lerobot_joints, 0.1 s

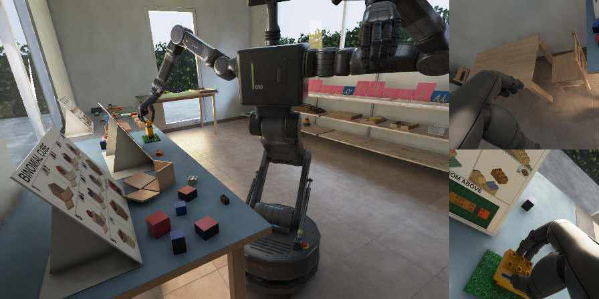R joints 21 127 -98 93 62 24 67, 97 -730 864, 1 2 -100, 78 -63 0, 25, tips 15 25 124, 23 65 126, 6 66 125, -10 43 56, -22 41 51. L joints 87 77 -38 123 86 -102 42, 375 340 1128, 0 0 -100, -100 0 0, 96, tips 15 12 123, 21 -106 124, 4 -106 125, -13 -107 122, -28 -104 102. Torso joints 252. Base. Camera 1079 309 1146, -82 -45 -34, -46 89 -6
{"right_j1.pos": 20.8, "right_j2.pos": 126.7, "right_j3.pos": -98.1, "right_j4.pos": 93.4, "right_j5.pos": 61.9, "right_j6.pos": 24.2, "right_j7.pos": 66.6, "right_grip.pos": 26, "right_thumb_x.pos": 15.1, "right_thumb_y.pos": 25.4, "right_thumb_z.pos": 124.3, "right_index_x.pos": 23.1, "right_index_y.pos": 65.3, "right_index_z.pos": 125.7, "right_middle_x.pos": 6.2, "right_middle_y.pos": 66.0, "right_middle_z.pos": 124.9, "right_ring_x.pos": -9.8, "right_ring_y.pos": 42.6, "right_ring_z.pos": 55.9, "right_little_x.pos": -21.8, "right_little_y.pos": 41.3, "right_little_z.pos": 50.9, "left_j1.pos": 86.7, "left_j2.pos": 76.5, "left_j3.pos": -38.1, "left_j4.pos": 123.3, "left_j5.pos": 86.3, "left_j6.pos": -101.8, "left_j7.pos": 41.9, "left_grip.pos": 100, "left_thumb_x.pos": 15.0, "left_thumb_y.pos": 12.0, "left_thumb_z.pos": 123.1, "left_index_x.pos": 21.1, "left_index_y.pos": -105.7, "left_index_z.pos": 124.2, "left_middle_x.pos": 4.0, "left_middle_y.pos": -106.2, "left_middle_z.pos": 125.3, "left_ring_x.pos": -12.5, "left_ring_y.pos": -106.9, "left_ring_z.pos": 121.5, "left_little_x.pos": -28.1, "left_little_y.pos": -104.4, "left_little_z.pos": 102.2, "t1.pos": 252.0, "forward.pos": 0.0, "left.pos": 0.0, "turn_left.pos": 0.0}

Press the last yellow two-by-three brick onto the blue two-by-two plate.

{"right_j1.pos": 21.5, "right_j2.pos": 126.1, "right_j3.pos": -98.9, "right_j4.pos": 92.8, "right_j5.pos": 62.3, "right_j6.pos": 25.1, "right_j7.pos": 67.0, "right_grip.pos": 11, "right_thumb_x.pos": 19.8, "right_thumb_y.pos": 63.0, "right_thumb_z.pos": 108.2, "right_index_x.pos": 20.7, "right_index_y.pos": 45.0, "right_index_z.pos": 118.5, "right_middle_x.pos": 5.8, "right_middle_y.pos": 48.1, "right_middle_z.pos": 117.0, "right_ring_x.pos": -9.9, "right_ring_y.pos": 42.9, "right_ring_z.pos": 55.8, "right_little_x.pos": -21.4, "right_little_y.pos": 41.3, "right_little_z.pos": 50.8, "left_j1.pos": 86.7, "left_j2.pos": 76.6, "left_j3.pos": -38.0, "left_j4.pos": 123.3, "left_j5.pos": 86.3, "left_j6.pos": -101.8, "left_j7.pos": 41.9, "left_grip.pos": 100, "left_thumb_x.pos": 15.0, "left_thumb_y.pos": 12.0, "left_thumb_z.pos": 123.1, "left_index_x.pos": 21.1, "left_index_y.pos": -105.7, "left_index_z.pos": 124.2, "left_middle_x.pos": 4.0, "left_middle_y.pos": -106.2, "left_middle_z.pos": 125.3, "left_ring_x.pos": -12.6, "left_ring_y.pos": -106.9, "left_ring_z.pos": 121.5, "left_little_x.pos": -28.2, "left_little_y.pos": -104.4, "left_little_z.pos": 102.2, "t1.pos": 252.0, "forward.pos": 0.1, "left.pos": 0.0, "turn_left.pos": 0.0}
